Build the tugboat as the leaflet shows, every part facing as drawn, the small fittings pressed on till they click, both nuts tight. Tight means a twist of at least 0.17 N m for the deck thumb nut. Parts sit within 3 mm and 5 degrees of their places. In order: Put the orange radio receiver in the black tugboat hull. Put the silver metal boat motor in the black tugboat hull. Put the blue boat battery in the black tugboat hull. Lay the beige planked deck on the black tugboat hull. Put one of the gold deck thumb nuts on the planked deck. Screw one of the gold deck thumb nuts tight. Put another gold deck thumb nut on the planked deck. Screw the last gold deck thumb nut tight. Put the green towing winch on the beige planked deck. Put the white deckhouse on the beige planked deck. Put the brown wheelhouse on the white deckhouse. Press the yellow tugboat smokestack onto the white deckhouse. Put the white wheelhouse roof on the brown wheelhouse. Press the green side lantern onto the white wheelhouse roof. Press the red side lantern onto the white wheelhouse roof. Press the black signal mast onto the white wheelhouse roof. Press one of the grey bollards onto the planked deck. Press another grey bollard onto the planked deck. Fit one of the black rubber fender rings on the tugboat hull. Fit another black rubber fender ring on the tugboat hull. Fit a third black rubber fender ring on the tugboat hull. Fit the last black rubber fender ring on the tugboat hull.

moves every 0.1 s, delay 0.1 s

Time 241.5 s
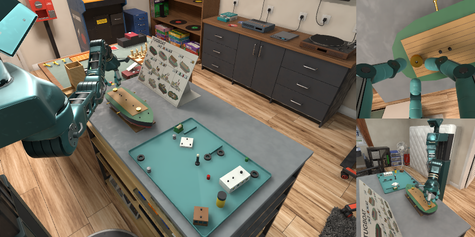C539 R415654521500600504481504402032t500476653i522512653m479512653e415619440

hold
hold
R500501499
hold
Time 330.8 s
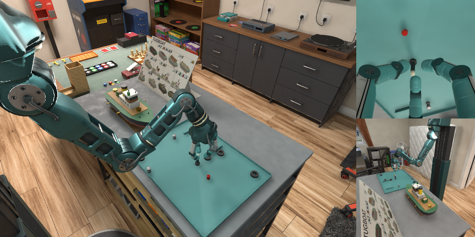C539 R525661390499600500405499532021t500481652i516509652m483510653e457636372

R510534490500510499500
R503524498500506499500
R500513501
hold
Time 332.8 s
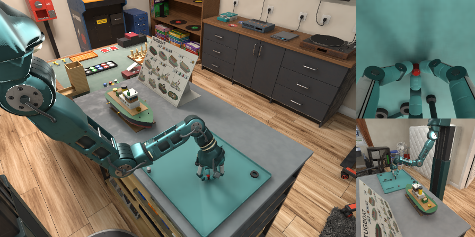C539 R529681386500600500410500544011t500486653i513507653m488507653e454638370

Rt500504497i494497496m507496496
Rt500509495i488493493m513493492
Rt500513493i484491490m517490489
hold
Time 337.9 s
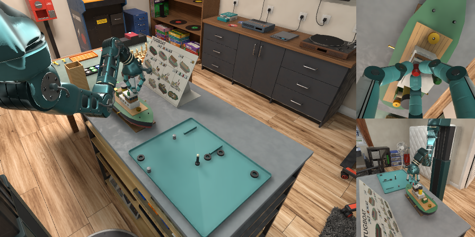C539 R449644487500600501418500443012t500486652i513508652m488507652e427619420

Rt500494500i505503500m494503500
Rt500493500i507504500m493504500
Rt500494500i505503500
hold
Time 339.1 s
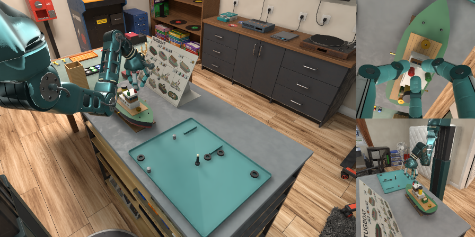C539 R456635479500600501412501453020t500482652i516509652m484509652e430617420

R543516451499515500500t500506497i492495496m509495496
R542516452499515500500t500500501i500500501m499500501
R541516453499516500500t500501500i499499500m501499500
R542516453500516500500t500496502i504502503m495503503
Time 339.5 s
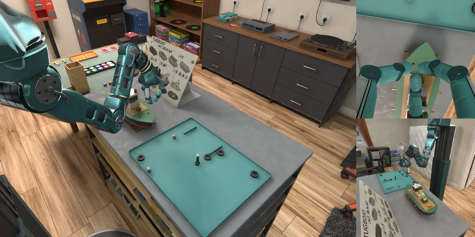C539 R474642458500600500404500474012t500484651i513507651m488507651e438627408

R542516452500515500500
R542515452499515500500
R542515452499515500500
R542515453499515499500
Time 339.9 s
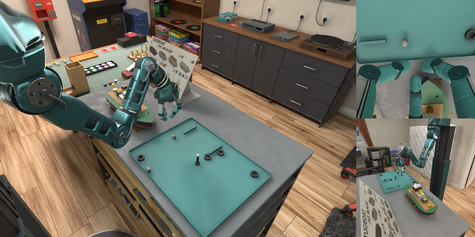C539 R491649438499600500400499496019t500482652i515509653m485509652e444633396

R542516453499515499500
R542516453500515500500
R541516453500515500500
R539516455499515499500
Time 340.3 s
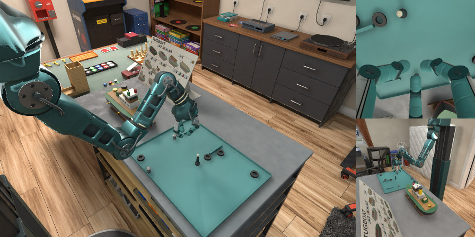C539 R508655418499600501402499518019t500482652i515509653m485509653e450635386

R534516462499513499500
R521518477500509499500
R508517491500506499500
R500511499
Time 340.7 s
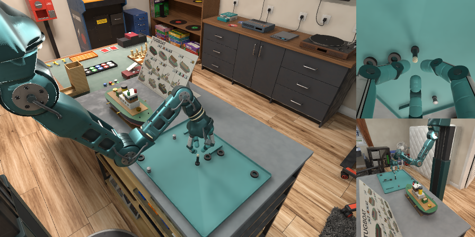C539 R520663404500600500406499534019t500482652i515509653m485509653e454636379

R499504501
hold
hold
R500507500
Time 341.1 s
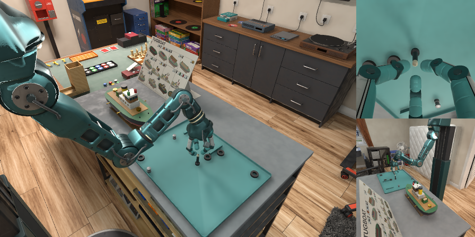C539 R520664405500600500406500535019t500482652i515509653m485509653e454636379

R500515500
R500523501
R500527501
R500526500
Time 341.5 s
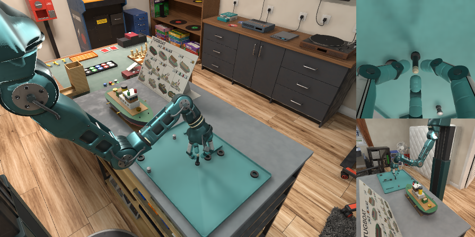C539 R520671405500600500406500535019t500482652i515509653m485509653e452637378

R500520500500500500500
R500511500
hold
hold
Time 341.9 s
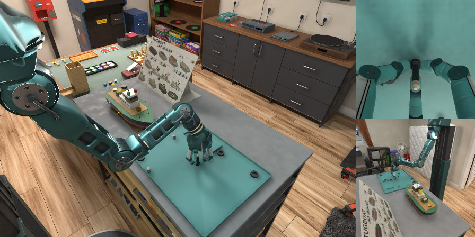C539 R520678405500600500406500535019t500482652i515509653m485509653e450638377

Rt500502500i497498500m503499500
Rt500505500i495497500m504497500
Rm505497500
Rt500505500i495497500m505497500
Rt500505500i495497500m505497500
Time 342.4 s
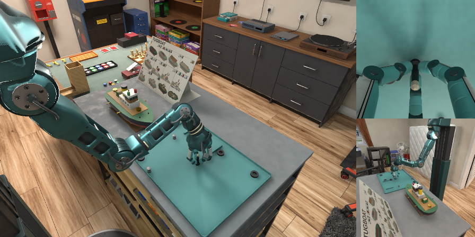C539 R520678405500600500406500535010t500486652i511507653m489507653e450638376

Rt500501500i498499499m502499499
Rt500505497i492495495m508495495
Rt500510494i486492490m514492490
Rt500513493i483490489m517490489
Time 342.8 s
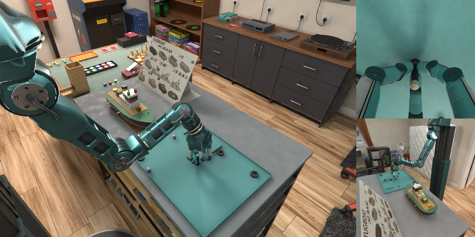C539 R520678405500600500406500535007t500487652i510506653m490506653e450638376

Ri484491490m516491490
hold
Ri485491490
hold
R501499500
R500491500
R500481500500499500500
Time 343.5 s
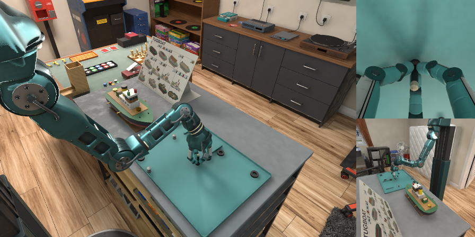C539 R520678405500600500406500535006t500488652i509505652m491505652e450638376

R499463501500496500500
R496450504500492500500
R484450518500488500500
R469460532500487501500
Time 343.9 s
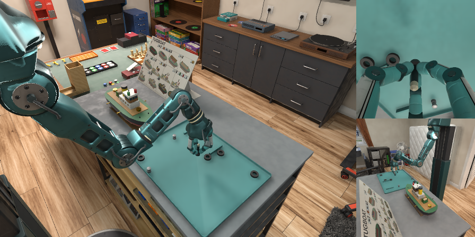C539 R517660408501600500403500525006t500488652i509505652m491505652e453636380

R459471542500487501500
R455479546500488500500
R453482548500488500500
R453482548500489501500
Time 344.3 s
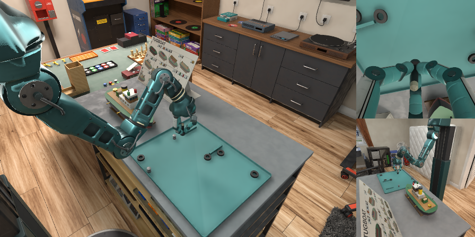C539 R502650424501600500400501510006t500488652i509505652m491505652e450635387

R454482548500489501500
R454482548500488501500
R453482547500488500500
R453482547501488500500
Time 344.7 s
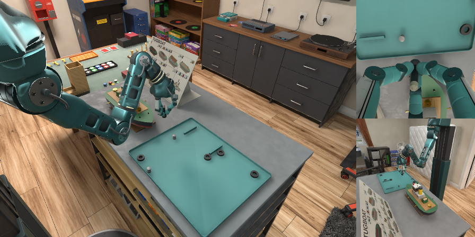C539 R480642446501600500400501490006t500488652i509505652m491505652e441630402

R454482547501488500500
R454481547501488500500
R454481547501488500500
R454482548500489501500
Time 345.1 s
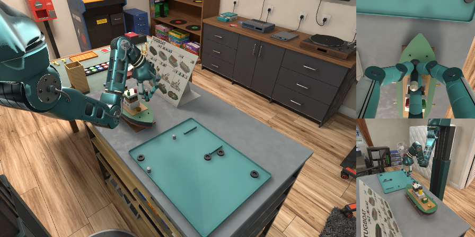C539 R464635464501600501403502476006t500488652i509505652m491505652e435625412

R454482548500489501500
R456484546500489501500t500512493i486491491m515490490
R462498538501488501500i486491491m515490490
R471514529501488501500i486491491m515490490
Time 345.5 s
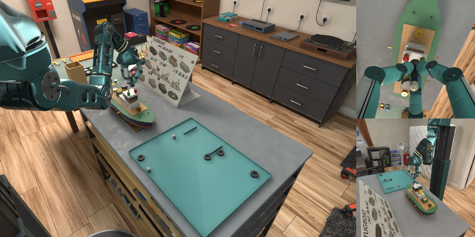C539 R445628484501600500408500460006t500488652i509505652m491505652e426613424

R485522516501491500500i486491491m515490490
R496521505501495500500i486491491m515490490
R501514500i486491491m515490490
Ri486491491m514490490
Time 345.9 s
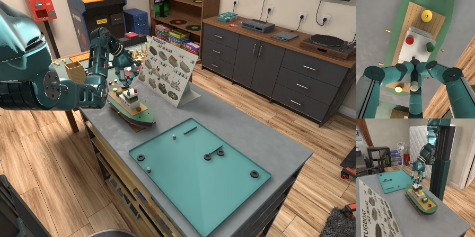C539 R439636490501600500413500450006t500488652i509505652m491505652e421613425

Ri486491491m514490490
Ri486491491m514490490
R500501499i486491491m514490490
R501504500i487491491m514490490
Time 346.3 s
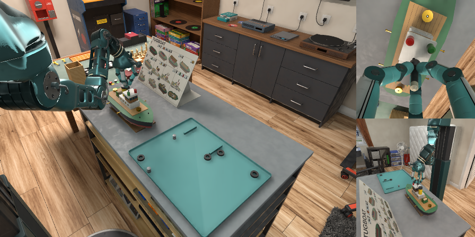C539 R439637490500600501413501450006t500488652i509505652m491505652e422613424

R502507501501500500500i487491491m514490490
R502508501i487491491m514490490
R501508500i487491492m514490491
R500508500i487491492m514489491
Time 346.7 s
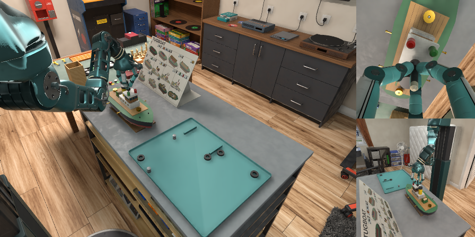C539 R440640490500600501413501450006t500488652i509505652m491505652e422615423

R500508500i487491492m514489491
Ri487491491m514489490
Ri487491491m514489490
Ri487491492m514489491
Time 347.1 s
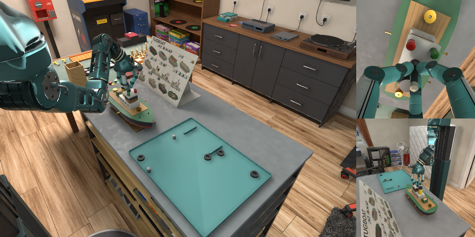C539 R440641490500600502413501450005t500488651i509505652m491505652e422616423

Ri487491492m514489491
Rt500509495i490493494m511492493
R500502499t500503499i497498498m504497498
R500501499t500499500i501500500m499500500
Rt500499500
Rt500498500i501501500m499501500
Rt500498500i502501500m498501500
Rt500497500i503502500m497502500
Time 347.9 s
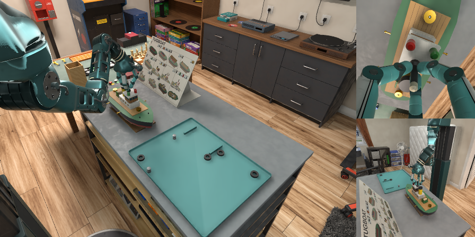C539 R440641490500600501413501450011t500485652i511506652m488507652e422616422

hold
Ri503502500m497502500
Ri503502500
R500498500
R501492500
